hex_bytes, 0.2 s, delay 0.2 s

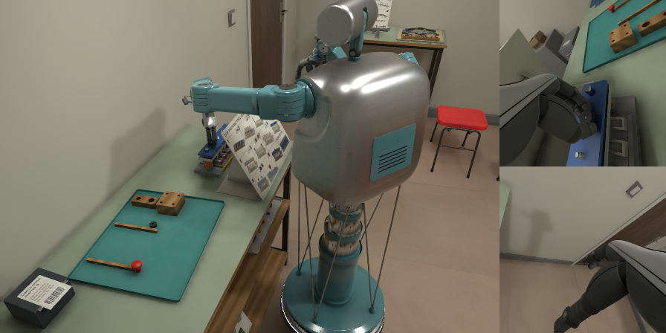R 234 656 1623, 0 100 0, -50 0 86, 96, tips 15 -12 123, 21 106 124, 4 106 125. L -183 778 1325, 1 100 0, -30 0 95, 17, tips 15 -31 124, 24 -63 125, 6 -63 125. Base. Camera 898, -2 57 82, 100 3 0

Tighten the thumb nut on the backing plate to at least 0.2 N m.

8008008008008008000008008008008008008008008008007F98087FE80A7FE586CB77FF84280D8027CC80B8007D980D800800800
